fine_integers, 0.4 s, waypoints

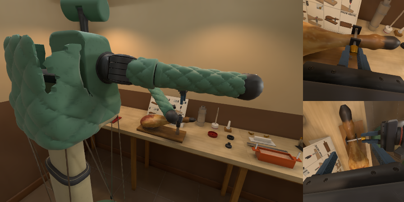R 634 -365 345, 0 1 -100, -99 -14 0, 92. L 584 -352 195, 86 12 -49, 13 -99 0, 20. Base. Camera -400 -709 695, 80 50 -32, 54 -84 3
63426,-36460,34492,-23735,20532,80,9241,58357,-35250,19547,-26476,-1753,-15466,2034,0,0,0

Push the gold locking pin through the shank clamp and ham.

63438,-36457,34483,-23739,20535,76,9241,59412,-35043,19552,-26464,-1770,-15473,662,-1,-4,-1
